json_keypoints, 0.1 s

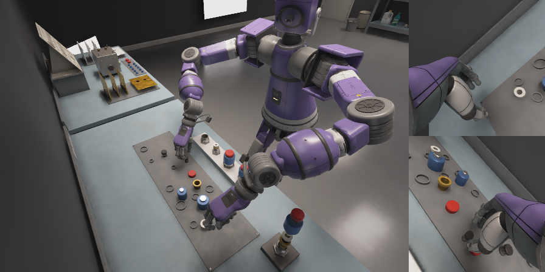R 491 -94 55, -1 0 -100, 91 42 -1, 34, tips 15 22 124, 24 71 125, 7 71 125, -10 40 66. L 591 310 162, 0 0 -100, -98 17 0, 50, tips 15 -14 125, 24 -79 126, 6 -79 126, -10 -40 66. Base. Camera 814 573 789, -41 -64 -65, -83 55 -2
{"right": {"points": [491.9, -93.3, 174.5, 466.6, -105.1, 54.7, 515.4, -82.5, 54.3], "thumb": [15.1, 22.2, 124.1], "index": [23.8, 71.4, 125.0], "middle": [6.6, 70.6, 125.0], "ring": [-9.9, 40.4, 66.2]}, "left": {"points": [590.4, 309.9, 282.4, 556.1, 316.4, 162.3, 625.1, 304.2, 162.4], "thumb": [14.8, -14.2, 124.6], "index": [24.1, -79.2, 125.5], "middle": [5.9, -79.2, 125.8], "ring": [-10.3, -40.0, 65.7]}, "base": [0.0, 0.0, 0.000]}

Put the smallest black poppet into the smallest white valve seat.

{"right": {"points": [491.9, -93.4, 165.5, 467.8, -104.5, 45.7, 514.2, -83.1, 45.3], "thumb": [15.1, 24.2, 124.1], "index": [23.8, 69.4, 125.0], "middle": [6.6, 68.6, 125.0], "ring": [-9.9, 40.4, 66.7]}, "left": {"points": [590.3, 309.6, 282.4, 556.3, 316.2, 162.3, 624.9, 304.2, 162.4], "thumb": [14.6, -14.1, 124.5], "index": [24.1, -79.3, 125.5], "middle": [5.8, -79.3, 125.8], "ring": [-10.4, -40.8, 65.4]}}
